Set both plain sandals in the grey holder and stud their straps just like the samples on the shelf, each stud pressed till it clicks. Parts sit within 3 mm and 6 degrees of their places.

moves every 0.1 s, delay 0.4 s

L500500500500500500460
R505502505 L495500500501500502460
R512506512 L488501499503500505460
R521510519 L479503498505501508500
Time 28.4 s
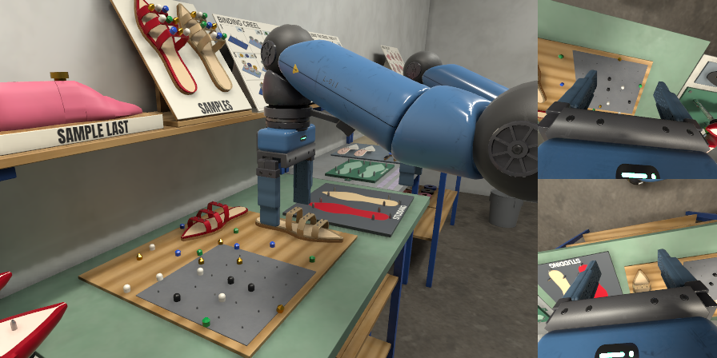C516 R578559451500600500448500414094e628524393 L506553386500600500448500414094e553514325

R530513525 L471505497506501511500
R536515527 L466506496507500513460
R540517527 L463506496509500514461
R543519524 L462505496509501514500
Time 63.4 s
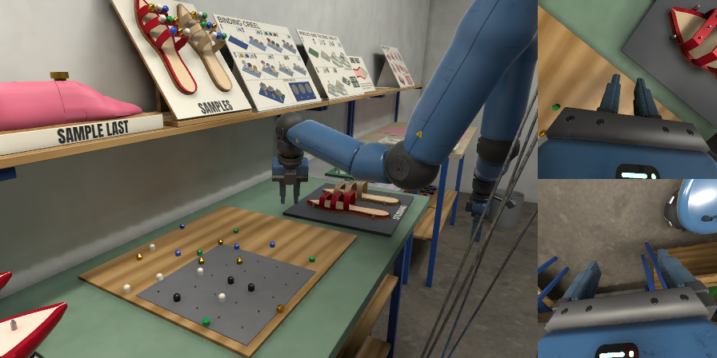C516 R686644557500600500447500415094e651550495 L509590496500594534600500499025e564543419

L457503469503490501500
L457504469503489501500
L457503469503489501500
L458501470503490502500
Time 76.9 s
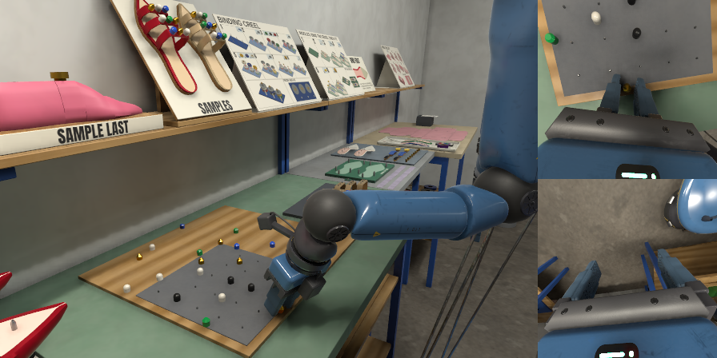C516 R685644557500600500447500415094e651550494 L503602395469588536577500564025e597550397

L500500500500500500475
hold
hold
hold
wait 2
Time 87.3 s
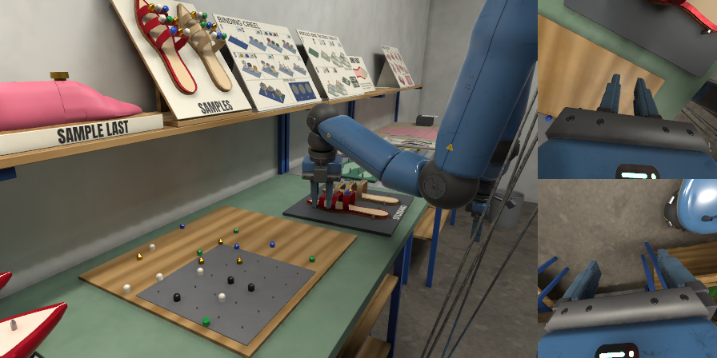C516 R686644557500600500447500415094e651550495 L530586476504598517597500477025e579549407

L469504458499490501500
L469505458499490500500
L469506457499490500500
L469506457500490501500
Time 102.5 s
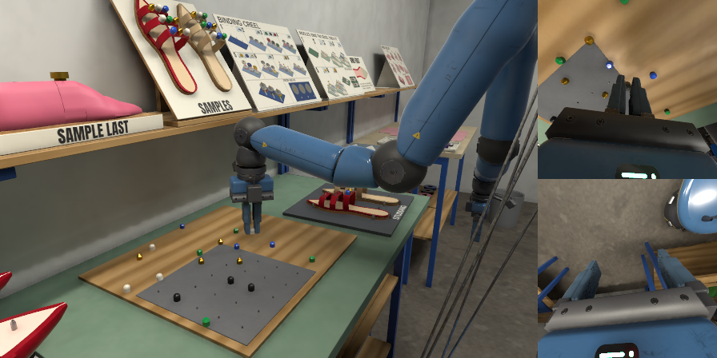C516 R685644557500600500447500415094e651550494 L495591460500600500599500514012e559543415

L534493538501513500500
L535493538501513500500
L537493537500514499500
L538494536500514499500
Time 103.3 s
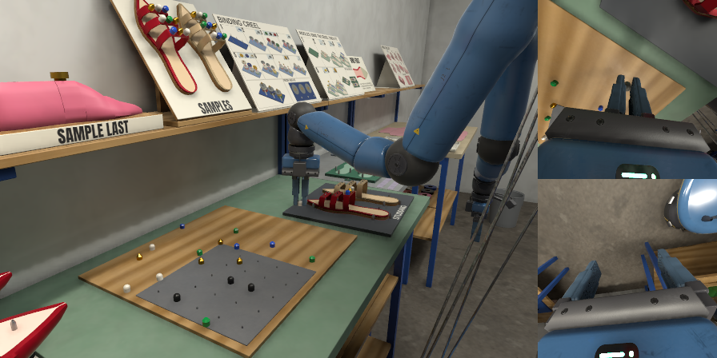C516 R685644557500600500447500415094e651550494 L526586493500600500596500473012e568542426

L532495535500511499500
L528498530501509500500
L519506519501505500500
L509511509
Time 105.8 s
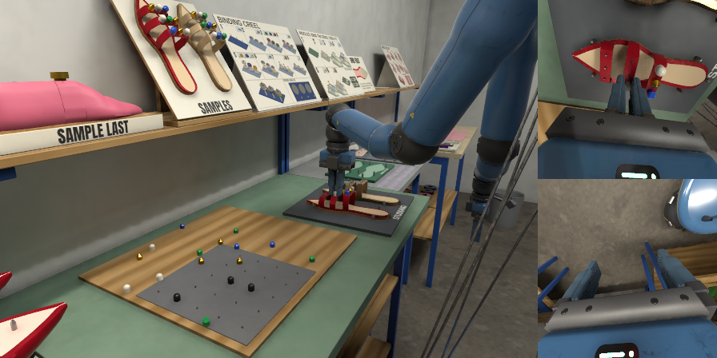C516 R686644557500600500447500415094e651550494 L549590517500600500586500450012e574536442

hold
L500498499
L499489497
L496482492
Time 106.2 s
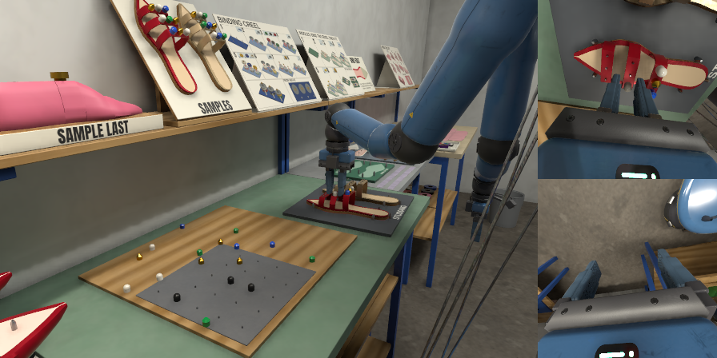C516 R685644557500600500447500415094e651550494 L549590517500600500586500450025e574536442

L488484480
L480490467
L475497458
L473502454
L473504453
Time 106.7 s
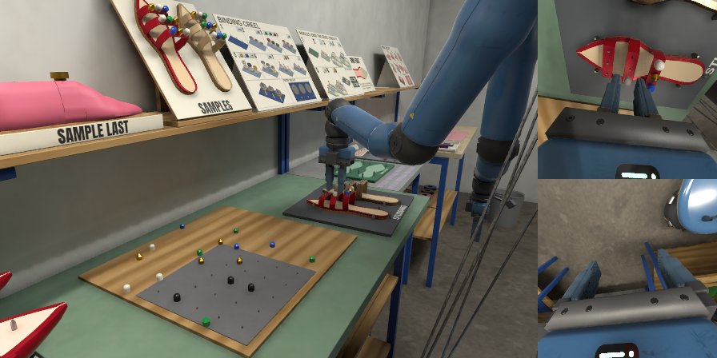C516 R686644557500600500447500415094e651550494 L548585515500600500586500450025e574537439

L474505454
L474505454
L473504454
L473503455
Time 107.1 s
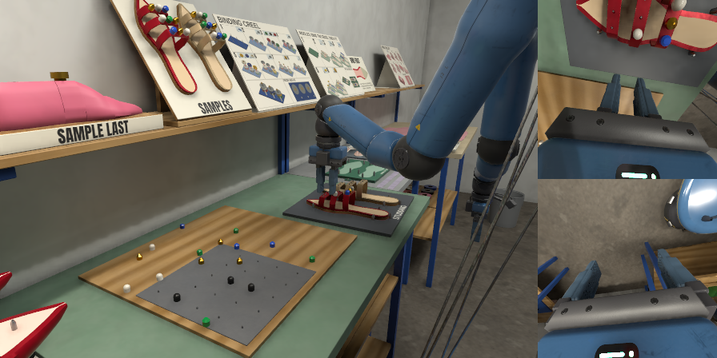C516 R685644557500600500447500415094e651550494 L537584496500600500586500450025e573543425

L473504455
L474506455
L474508456
L474507455
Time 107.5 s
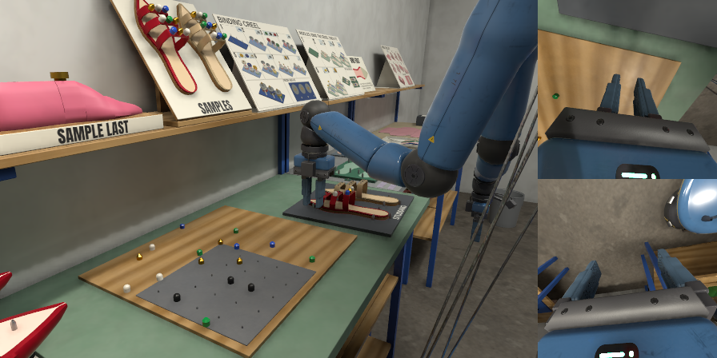C516 R686644557500600500447500415094e651550495 L525586476500600500586500450025e573547414

L474505454
L473504454
L473504454
L473505454
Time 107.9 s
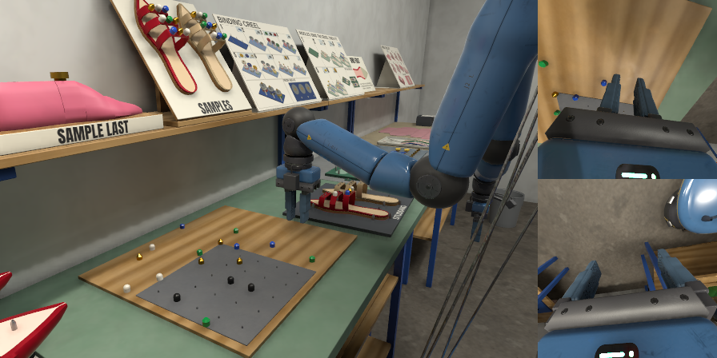C516 R685644557500600500447500415094e651550495 L512589454501600500586500450025e574548407

L472505454
L472504454
L472504454
L473505454
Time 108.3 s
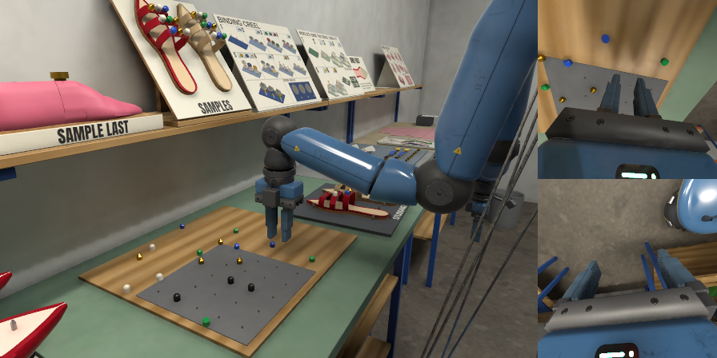C516 R686644557500600500447500415094e651550495 L500591433500600500586500450025e572548402

L472505454
L473504455
L474503457
L476504460
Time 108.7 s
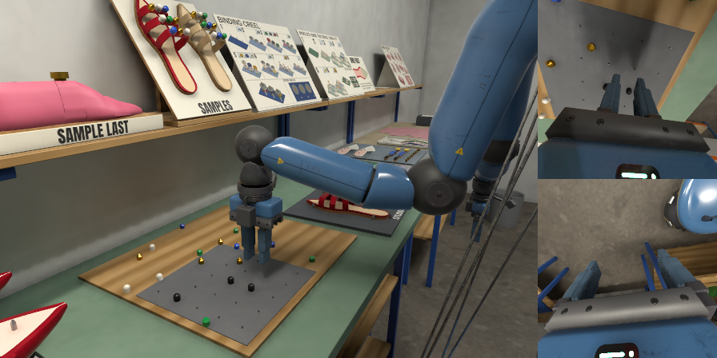C516 R685644557500600500447500415094e651550495 L488593413500600500586500450025e566547399

L480505464
L485506474
L490506484
L495503493
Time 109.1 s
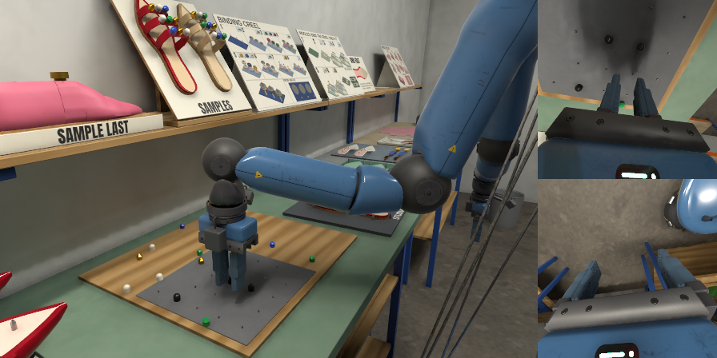C516 R685644557500600500447500415094e651550495 L477595394500600500586500450025e556544395

hold
hold
hold
hold
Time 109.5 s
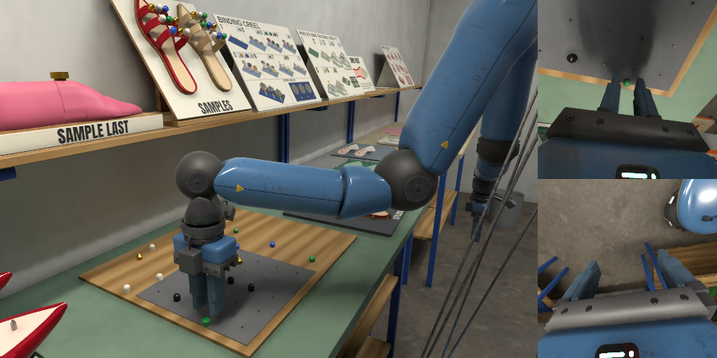C516 R685644557500600500447500415094e651550494 L472598386500600500586500450025e552542392

L500506500
L500511499
L501512499
L500510499
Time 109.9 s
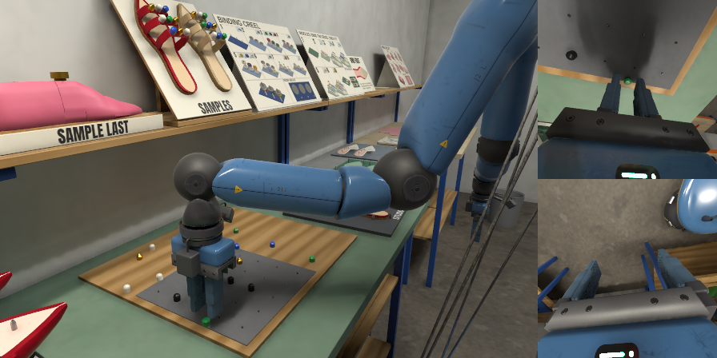C516 R686644557500600500447500415094e651550494 L472598386500600500586500450025e552542392

L500506500
hold
hold
hold
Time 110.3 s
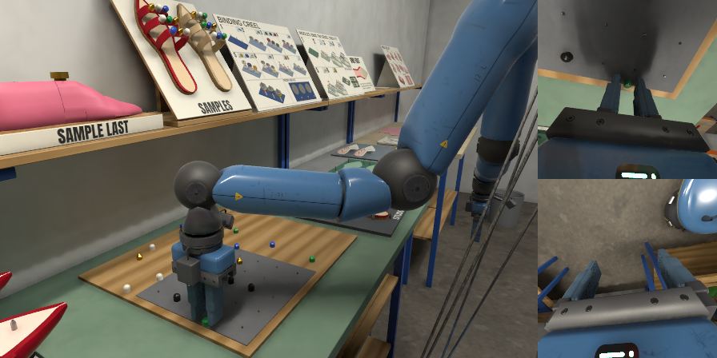C516 R685644557500600500447500415094e651550494 L472603386500600500586500450025e552542392

hold
L500500500500500500475
hold
hold
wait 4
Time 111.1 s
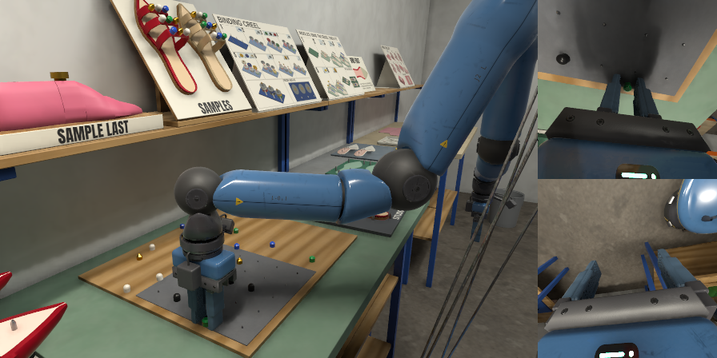C516 R685644557500600500447500415094e651550494 L472603386500600500586500450025e552542392

hold
L502494502
L504485506
L510482517
L518486531
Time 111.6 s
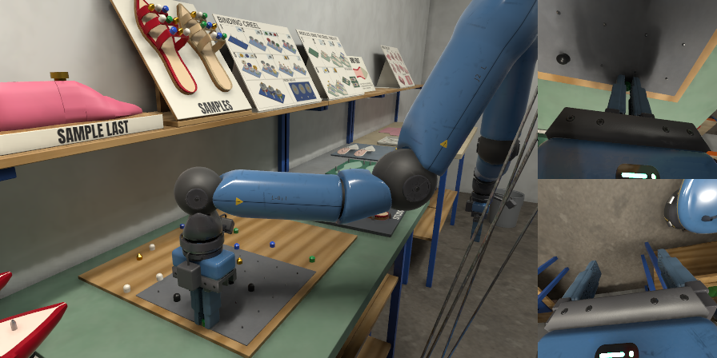C516 R685644557500600500447500415094e651550494 L472603386500600500586500450012e552542392

L525491541
L529493546
L529494547
L527494546
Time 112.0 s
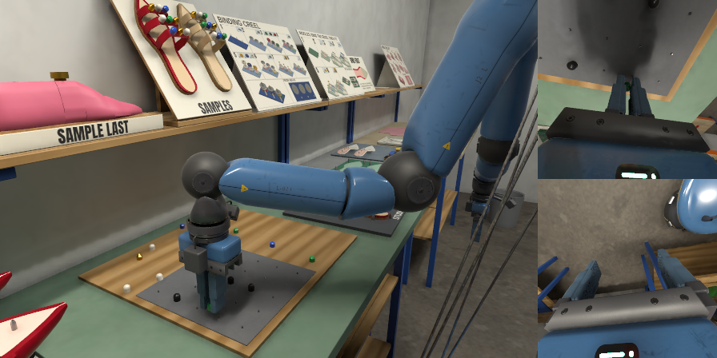C516 R685644557500600500447500415094e651550494 L477597393500600500586500450012e557544395

L526494547
L526495547
L526495547
L527496547
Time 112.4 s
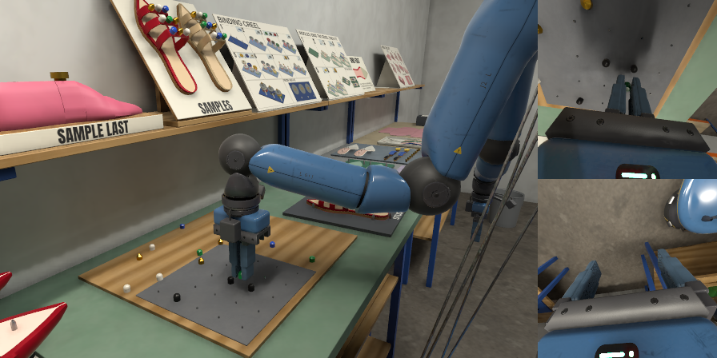C516 R686644557500600500447500415094e651550494 L489594414500600499586500450012e567547399

L527496548
L527495547
L527495547
L527495547
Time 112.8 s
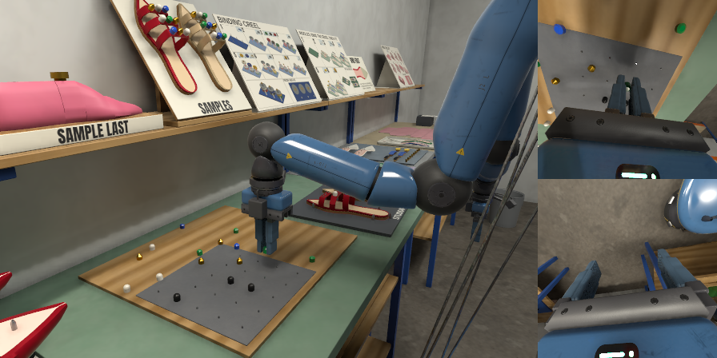C516 R685644557500600500447500415094e651550494 L502591437500600499586500450012e572548403

L528495547
L528494547
L528494548
L527495548
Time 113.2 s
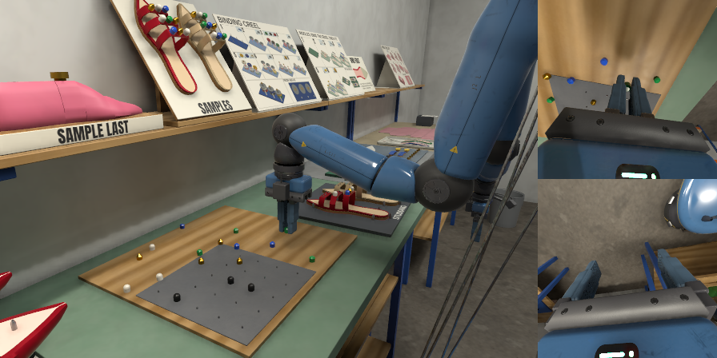C516 R685644557500600500447500415094e651550494 L513589455500600499586500450012e574548407

L527495548
L527495548
L528495547
L528495547
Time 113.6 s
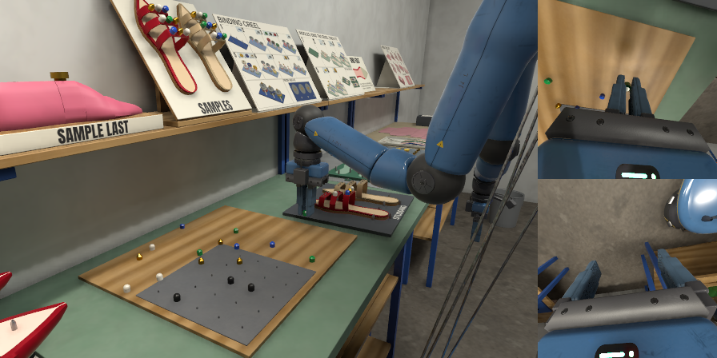C516 R686644557500600500447500415094e651550494 L527587478500600499586500450012e574546415

L527495547
L526494546
L525495545
L525498543501500500500
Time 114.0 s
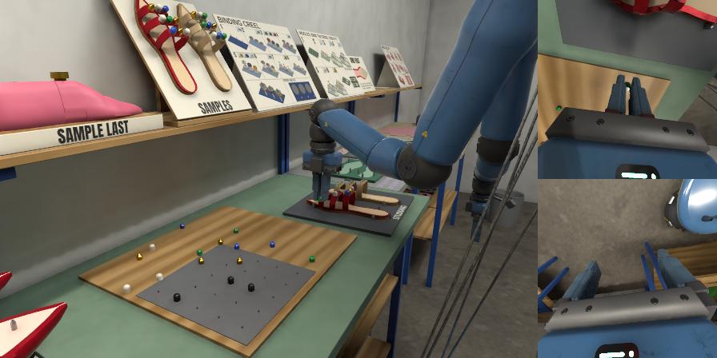C516 R685644557500600500447500415094e651550494 L539585499500600499586500450012e573543427

L520503534
L512510520
L505512509
hold
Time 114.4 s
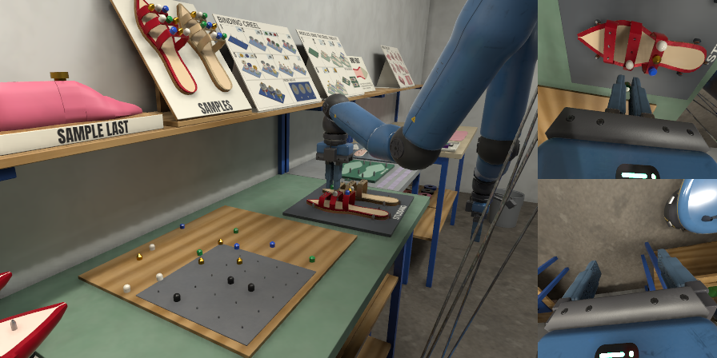C516 R685644557500600500447500415094e651550494 L549584516500600499586500450012e574536441

hold
hold
hold
L499504499
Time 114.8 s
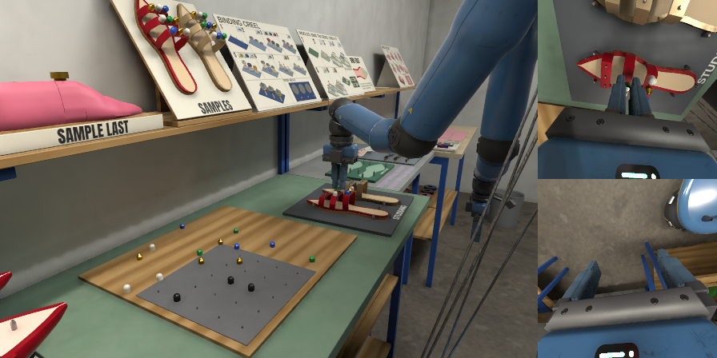C516 R686644557500600500447500415094e651550494 L552587522500600500586500450012e575533445

L498507498
L498507498
L499506500
L499506500
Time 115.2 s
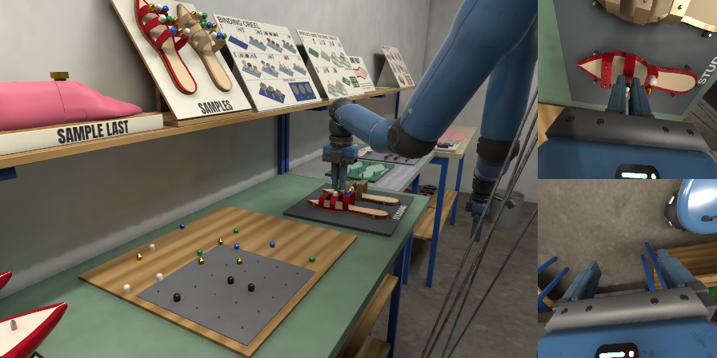C516 R686644557500600500447500415094e651550494 L552588522500600500586500450012e575534445

L499505500
hold
L499504500
L499502500
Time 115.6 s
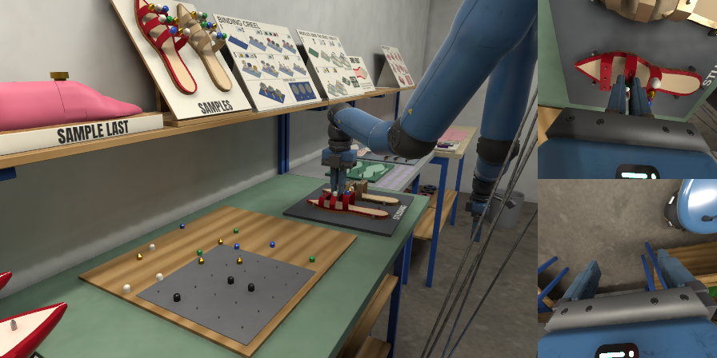C516 R686644557500600500447500415094e651550494 L552591521500600500586500450012e574534445

L499501500
hold
hold
L500500500
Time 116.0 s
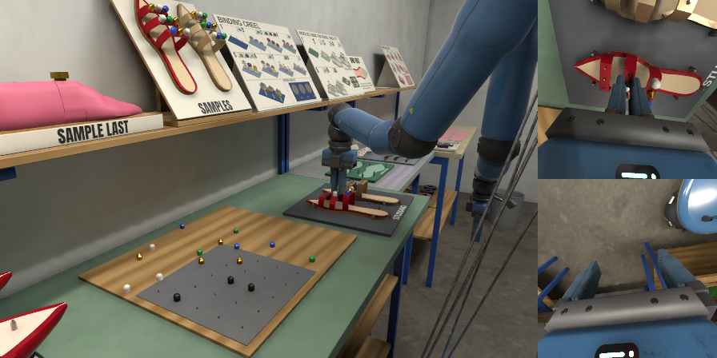C516 R686644557500600500447500415094e651550494 L552591521500600500586500450012e574534445

hold
hold
hold
hold
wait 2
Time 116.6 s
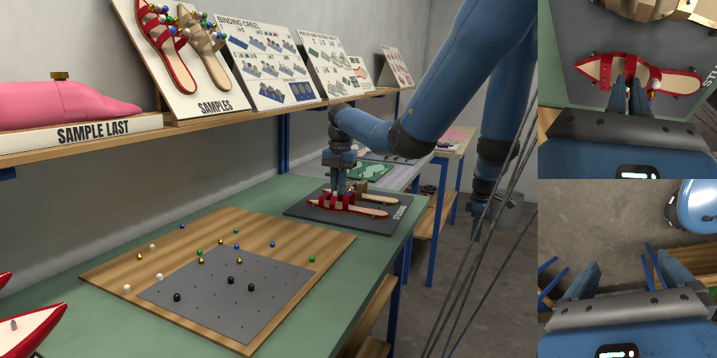C516 R685644557500600500447500415094e651550495 L552591521500600500586500450012e575534445

hold
L500500500500500500515
L500500500500500500513
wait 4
L500497499
L498488497
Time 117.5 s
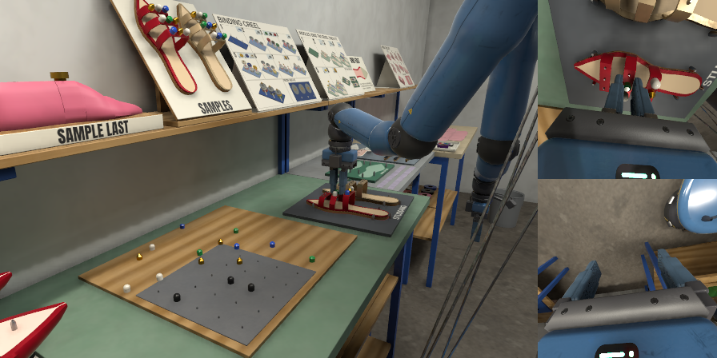C516 R685644557500600500447500415094e651550494 L552591521500600500586500450025e575534445

L493481492
L482484479
L473492467
L467500461
L465504459
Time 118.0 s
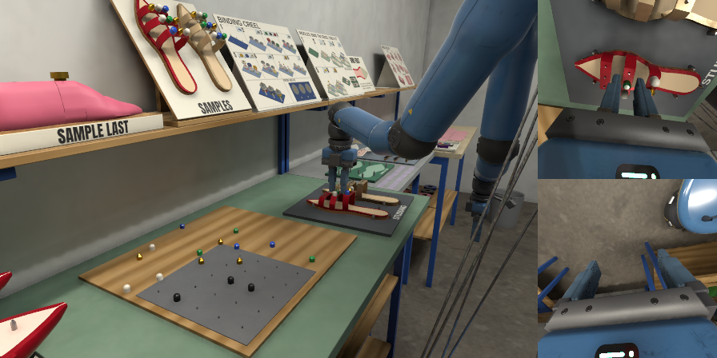C516 R686644557500600500447500415094e651550494 L551587520500600500586500450025e574534444

L466506458
L467507459
L466507458
L466507457
